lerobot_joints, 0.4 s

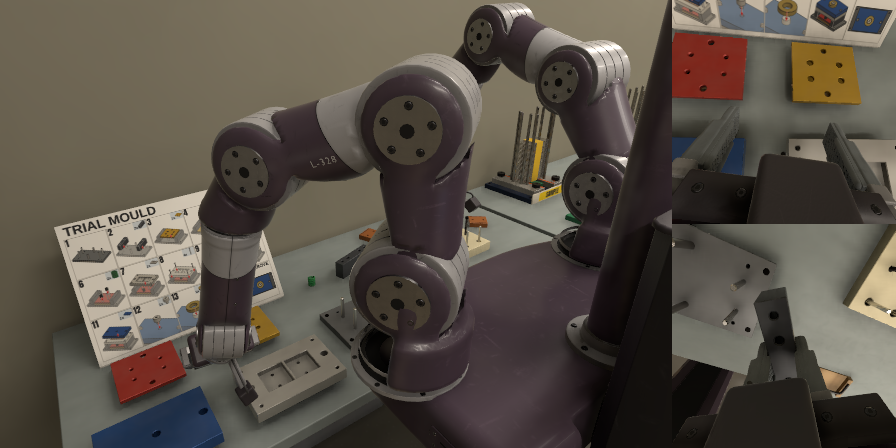R joints 2 29 29 100 -1 21 -34, 425 -203 126, 0 -1 -100, 54 -84 1, 26. L joints 36 -1 96 71 123 36 -163, 423 314 96, 70 -10 -71, -14 -99 0, 94. Torso joints 833. Base. Camera -224 451 644, 76 -47 -44, -54 -84 -5
{"right_j1.pos": 2.1, "right_j2.pos": 29.1, "right_j3.pos": 29.3, "right_j4.pos": 100.0, "right_j5.pos": -0.7, "right_j6.pos": 21.4, "right_j7.pos": -33.9, "right_grip.pos": 27, "left_j1.pos": 35.8, "left_j2.pos": -1.5, "left_j3.pos": 96.3, "left_j4.pos": 70.7, "left_j5.pos": 122.8, "left_j6.pos": 35.8, "left_j7.pos": -162.8, "left_grip.pos": 100, "t1.pos": 833.4, "forward.pos": 0.0, "left.pos": 0.0, "turn_left.pos": 0.0}

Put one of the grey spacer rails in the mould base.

{"right_j1.pos": -4.3, "right_j2.pos": 28.9, "right_j3.pos": 29.1, "right_j4.pos": 99.8, "right_j5.pos": -0.2, "right_j6.pos": 22.0, "right_j7.pos": -10.7, "right_grip.pos": 12, "left_j1.pos": 35.8, "left_j2.pos": -1.4, "left_j3.pos": 96.2, "left_j4.pos": 70.7, "left_j5.pos": 122.7, "left_j6.pos": 35.8, "left_j7.pos": -162.8, "left_grip.pos": 100, "t1.pos": 833.5, "forward.pos": 0.0, "left.pos": 0.0, "turn_left.pos": 0.0}
